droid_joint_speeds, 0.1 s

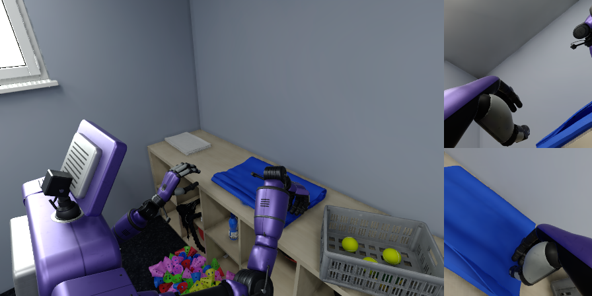R joints 78 14 -32 75 26 -94 26, 1030 -236 846, 0 0 -100, 100 0 0, 15, tips 26 61 218, 37 101 219, 7 102 219, -22 103 213, -48 106 191. L joints 13 18 -18 133 -60 -28 64, 785 275 922, 99 0 -17, -17 0 -99, 60, tips 26 -39 218, 37 -125 220, 7 -125 219, -22 -126 213, -48 -129 191. Torso joints 230. Camera 105 -878 1757, 55 71 -43, 77 -63 -4

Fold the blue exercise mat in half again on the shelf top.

[-0.02, 0.02, 0.01, 0.06, 0.00, -0.03, 0.01, 0.92, 0.000, 0.000, 0.000, 0.000, 0.000, 0.000, 0.000, 0.000, 0.000, 0.000, 0.000, 0.000, 0.000, 0.000, 0.000, 0.00, 0.00, 0.00, 0.00, 0.00, 0.00, 0.00, 0.64, 0.000, 0.000, 0.000, 0.000, 0.000, 0.000, 0.000, 0.000, 0.000, 0.000, 0.000, 0.000, 0.000, 0.000, 0.000, -0.001]
